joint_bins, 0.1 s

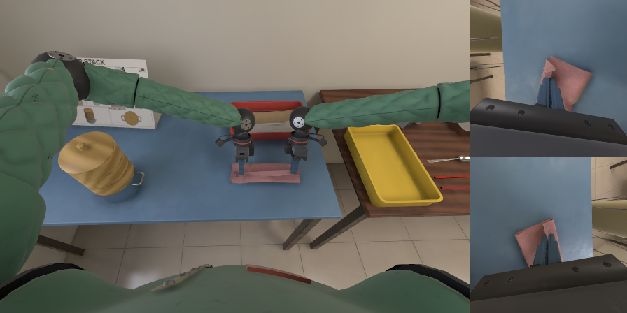R joints 83 48 -118 110 98 -73 -31, 560 -231 44, -46 2 -89, -89 2 46, 2. L joints 80 23 -114 103 101 -71 -16, 557 -25 40, -45 1 -89, 89 -2 -45, 2. Torso joints 806. Base. Head 0 55. Camera 138 -3 753, 57 0 -82, 0 -100 0

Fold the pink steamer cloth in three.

127 127 129 124 131 126 125 5 126 127 129 124 132 125 124 0 128 128 128 128 128 128
